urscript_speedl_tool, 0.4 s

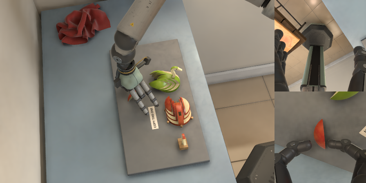R -115 1244 802, 3 100 -3, 69 -4 -72, 26, tips 0 -24 129, 23 100 131, 0 19 129, -23 98 133. L 308 937 271, 0 100 0, -82 0 57, 126, tips 0 76 145, 23 -74 147, 0 -74 147, -23 -74 147. Base. Camera 1270, -6 84 54, 100 8 0

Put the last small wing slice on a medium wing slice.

speedl(in_tool([0.000, 0.000, 0.008, 0.00, 0.00, -0.06]), a=5) # right
rq_move(201) # right
set_thumb([0.000, 0.006, 0.000]) # right
set_index([0.000, -0.001, 0.002]) # right
set_middle([0.000, 0.002, -0.001]) # right
set_ring([0.000, 0.001, 0.001]) # right
speedl(in_tool([0.000, 0.000, 0.000, 0.00, 0.00, 0.00]), a=5) # left
rq_move(0) # left
set_thumb([0.000, 0.000, 0.000]) # left
set_index([0.000, 0.000, 0.000]) # left
set_middle([0.000, 0.000, 0.000]) # left
set_ring([0.000, 0.000, 0.000]) # left
set_base([0.000, 0.000, 0.000])
